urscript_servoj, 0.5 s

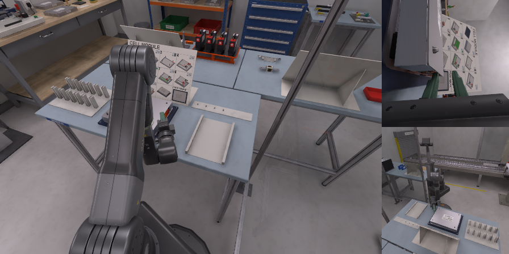R joints 54 66 115 -16 -89 86, 384 -446 61, 79 -61 -4, 7 2 100, 26. Torso joints 485. Base. Head -50 48. Camera -118 -64 667, 43 -51 -74, -77 -64 0
servoj([0.9400, 1.1463, 2.0078, -0.2823, -1.5484, 1.5065])
rq_move(194)
set_torso([0.485])
set_base([0.000, 0.000, 0.0000])
set_head([-0.8713, 0.8322])

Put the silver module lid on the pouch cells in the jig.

servoj([0.9335, 1.1422, 2.0048, -0.2756, -1.5471, 1.5166])
rq_move(210)
set_base([0.000, 0.000, 0.0001])
set_head([-0.8700, 0.8322])
